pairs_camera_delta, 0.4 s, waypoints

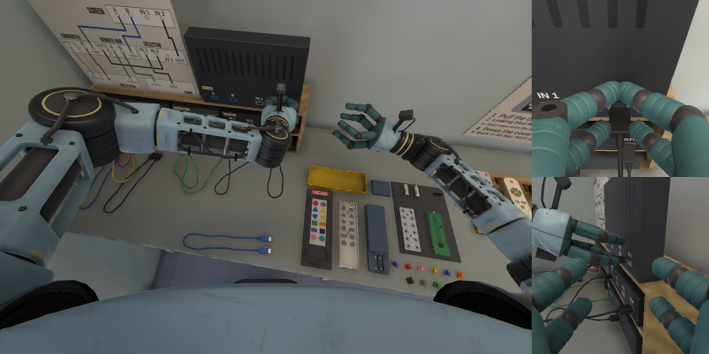R 205 -148 569, -90 -42 14, 44 -78 44, 49, tips 19 -33 131, 19 33 131, -19 33 131, -19 -33 131. L 46 -199 606, 16 -62 77, 99 15 -9, 0, tips 19 4 129, 19 -6 130, -19 -15 130, -19 15 130. Base. Head 0 60. Camera 1492, 0 -49 -87

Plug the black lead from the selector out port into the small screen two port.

R: position x=+0 y=+0 z=+0 grip=+1 thumb thumb_x=+0 thumb_y=+0 thumb_z=+0 index index_x=+0 index_y=-1 index_z=+0 middle middle_x=+0 middle_y=-1 middle_z=+0 ring ring_x=+0 ring_y=+0 ring_z=+0 | L: position x=-1 y=+3 z=+6 rotation rx=+0.3 ry=+0.1 rz=-0.1 grip=+1 thumb thumb_x=+0 thumb_y=-19 thumb_z=-12 index index_x=+0 index_y=+30 index_z=-21 middle middle_x=+0 middle_y=+32 middle_z=-19 ring ring_x=+0 ring_y=-32 ring_z=-19 | base forward=+0 left=+0 turn_left=+0.0
